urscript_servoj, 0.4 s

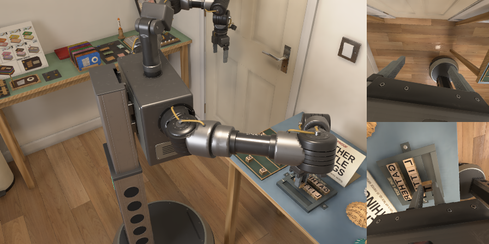R joints 103 46 -119 106 -69 4 48, 497 -353 63, -1 0 -100, -99 -16 0, 23. L joints 124 48 -121 93 -84 21 130, 524 426 225, 0 0 -100, 0 -100 0, 110. Torso joints 680. Base. Camera -189 -1001 1070, 25 73 -63, 93 -36 -4
servoj([1.7987, 0.8066, -2.0684, 1.8426, -1.2110, 0.0700, 0.8452]) # right
rq_move(202) # right
servoj([2.1608, 0.8410, -2.1196, 1.6295, -1.4618, 0.3752, 2.2731]) # left
rq_move(0) # left
set_torso([0.680])
set_base([0.000, 0.000, 0.0000])

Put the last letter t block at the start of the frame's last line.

servoj([1.8281, 0.9085, -2.1244, 1.7786, -1.2004, 0.0827, 0.6524]) # right
rq_move(255) # right
servoj([2.1597, 0.8410, -2.1200, 1.6293, -1.4609, 0.3741, 2.2733]) # left
set_base([0.000, 0.000, 0.0002])
